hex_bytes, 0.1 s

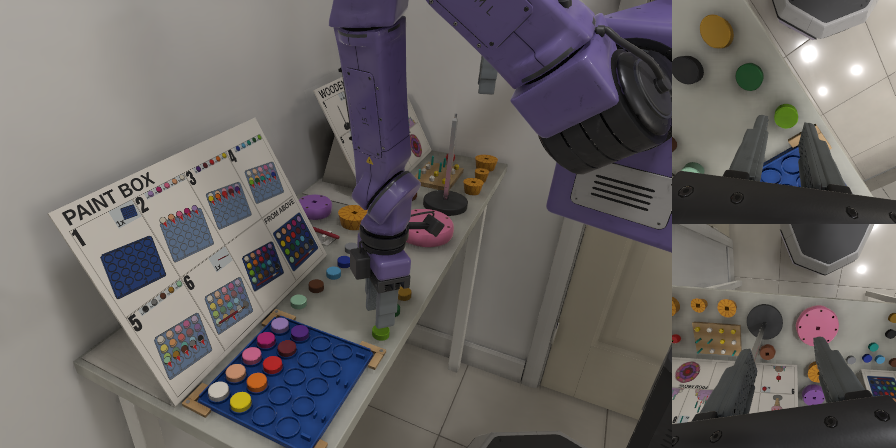R 292 247 971, 0 100 0, -23 0 -97, 60. L 67 506 602, 0 100 0, 28 0 -96, 34. Base. Camera 1335, 0 50 87, 100 0 0

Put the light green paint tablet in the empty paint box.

8008008008008008005D5816802854800800800A46800800800
